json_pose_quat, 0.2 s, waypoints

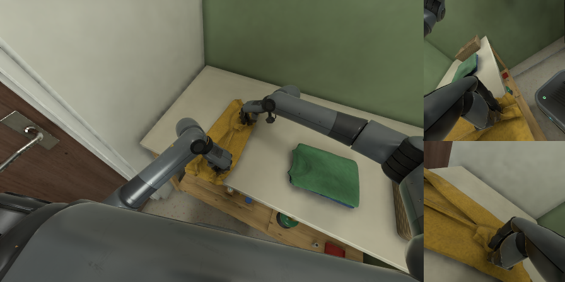R 620 -50 812, 0 0 -100, 42 91 0, 5, tips 17 36 124, 24 57 125, 6 58 124, -13 53 121. L 361 35 810, 0 0 -100, 8 100 0, 0, tips 15 -36 123, 23 -46 123, 6 -48 124, -13 -48 121. Base. Head 11 57. Camera 118 14 1400, 53 11 -84, 20 -98 0
{"right": {"position": [0.620, -0.050, 0.812], "rotation": [0.002, -0.215, -0.977, 0.001], "gripper": 0.005, "thumb": [0.017, 0.036, 0.124], "index": [0.024, 0.057, 0.125], "middle": [0.006, 0.058, 0.124], "ring": [-0.013, 0.053, 0.121]}, "left": {"position": [0.361, 0.035, 0.810], "rotation": [0.001, 0.042, 0.999, 0.000], "gripper": 0.000, "thumb": [0.015, -0.036, 0.123], "index": [0.023, -0.046, 0.123], "middle": [0.006, -0.048, 0.124], "ring": [-0.013, -0.048, 0.121]}, "base": [0.000, 0.000, 0.000], "head": [0.200, 1.002]}

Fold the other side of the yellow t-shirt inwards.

{"right": {"gripper": 0.000, "thumb": [0.017, 0.044, 0.124], "index": [0.023, 0.048, 0.124], "middle": [0.006, 0.052, 0.124], "ring": [-0.013, 0.048, 0.121]}, "left": {"position": [0.361, 0.035, 0.809], "rotation": [-0.001, 0.042, 0.999, 0.000], "thumb": [0.020, -0.062, 0.112], "index": [0.023, -0.031, 0.116], "middle": [0.006, -0.040, 0.120], "ring": [-0.012, -0.048, 0.120]}, "head": [0.199, 0.999]}
